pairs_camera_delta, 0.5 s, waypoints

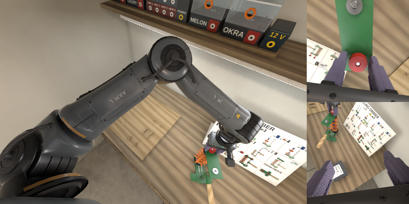R 535 342 100, -9 -15 98, 85 -52 0, 94. L 278 223 602, 0 61 79, -95 -24 18, 42. Base. Camera 841, 0 -61 -79

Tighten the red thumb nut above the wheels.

R: position x=+0 y=+0 z=+0 | L: position x=+0 y=+0 z=+0 rotation rx=+0.0 ry=-21.5 rz=-27.8 | base forward=+0 left=+0 turn_left=+0.0
